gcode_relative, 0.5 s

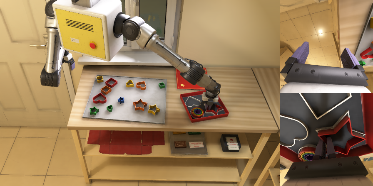R 234 -670 33, 0 0 -100, 28 -96 0, 9. L 111 324 148, 0 0 -100, 0 -100 0, 94. Base. Camera -1067 -747 1319, 66 29 -69, 40 -92 0

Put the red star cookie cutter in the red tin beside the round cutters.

T1 G91 G1 X-0.4 Y1.0 Z-3.3 A0.0 B0.0 C0.0 S19.8
